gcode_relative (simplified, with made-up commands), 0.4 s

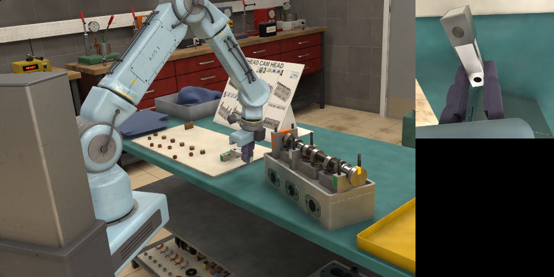R 484 -234 61, 6 15 -99, 94 -34 0, 18. Base. Camera -688 -627 535, 87 39 -32, 38 -92 -9

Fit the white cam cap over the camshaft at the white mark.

G91 G1 X-0.4 Y-3.0 Z65.6 A-1.8 B-0.3 C11.4 S0.0
